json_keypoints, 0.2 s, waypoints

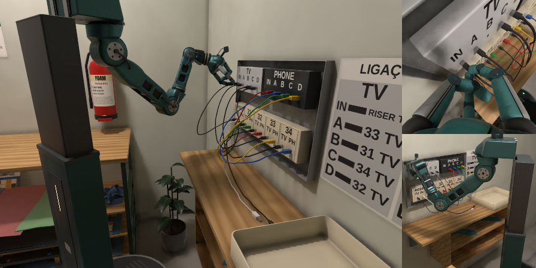R 574 -223 396, 18 -73 -66, -84 23 -49, 15, tips 0 29 105, 7 4 150, -8 5 150. Base. Camera -421 -825 493, 75 59 -30, 63 -78 1
{"arm": {"points": [552.1, -134.8, 474.7, 588.8, -226.7, 404.7, 559.7, -218.7, 387.5], "thumb": [0.0, 29.4, 104.6], "index": [6.8, 3.9, 150.5], "middle": [-8.4, 4.8, 150.3]}, "base": [0.0, 0.0, 0.000]}

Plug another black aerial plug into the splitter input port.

{"arm": {"points": [553.5, -138.3, 472.1, 584.9, -228.8, 399.2, 568.1, -224.3, 389.1], "thumb": [0.0, 29.4, 104.7], "index": [-3.8, -2.0, 143.5], "middle": [2.5, -1.8, 143.9]}, "base": [0.1, 0.0, 0.000]}
